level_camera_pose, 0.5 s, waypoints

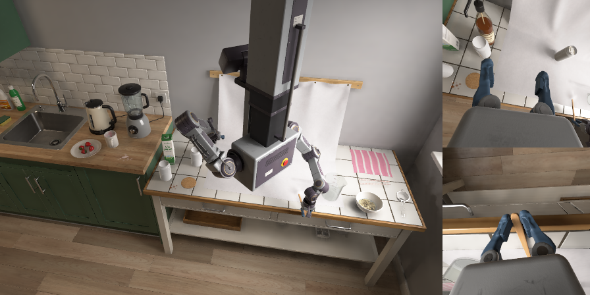R 491 1427 1084, 0 100 0, -100 0 -4, 12. L -37 1053 1347, 10 67 74, 99 0 -13, 72. Base. Camera 2236, 0 64 76, 100 0 0
R623857521500600500400500496012 L491763587510567574599500487072 B500500500

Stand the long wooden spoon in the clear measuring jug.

R627812522494597476400495505009
